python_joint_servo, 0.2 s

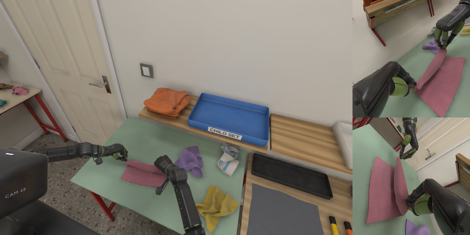R joints 27 25 -39 97 -126 48 140, 512 -36 88, 36 17 -92, 32 90 30, 0, tips 15 37 125, 23 49 125, 4 52 126, -13 47 121, -28 49 109. L joints 41 60 -67 108 45 -26 37, 481 181 93, 13 -31 -94, -89 39 -25, 0, tips 12 -42 124, 20 -48 125, 4 -47 125, -12 -47 121, -28 -49 109. Torso joints 451. Base. Camera 65 -306 923, 69 28 -67, 38 -92 0
right.servo_j([0.471, 0.440, -0.676, 1.687, -2.193, 0.840, 2.446])
right.gripper.move(0.000)
right.move_thumb(0.015, 0.037, 0.125)
right.move_index(0.023, 0.049, 0.125)
right.move_middle(0.004, 0.052, 0.126)
right.move_ring(-0.013, 0.047, 0.121)
right.move_little(-0.028, 0.049, 0.109)
left.servo_j([0.717, 1.052, -1.178, 1.882, 0.779, -0.448, 0.651])
left.gripper.move(0.000)
left.move_thumb(0.012, -0.042, 0.124)
left.move_index(0.020, -0.048, 0.125)
left.move_middle(0.004, -0.047, 0.125)
left.move_ring(-0.012, -0.047, 0.121)
left.move_little(-0.028, -0.049, 0.109)
torso.move(0.451)
base.move(0.000, 0.000, 0.000)

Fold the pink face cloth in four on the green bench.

right.servo_j([0.390, 0.451, -0.676, 1.773, -2.329, 0.811, 2.495])
right.move_thumb(0.017, 0.060, 0.116)
right.move_index(0.020, 0.037, 0.121)
right.move_middle(0.004, 0.044, 0.122)
right.move_ring(-0.013, 0.048, 0.121)
right.move_little(-0.028, 0.050, 0.109)
left.servo_j([0.519, 1.067, -1.060, 1.935, 0.543, -0.385, 0.794])
left.move_thumb(0.017, -0.063, 0.116)
left.move_index(0.019, -0.036, 0.120)
left.move_middle(0.005, -0.042, 0.122)
left.move_little(-0.028, -0.050, 0.109)
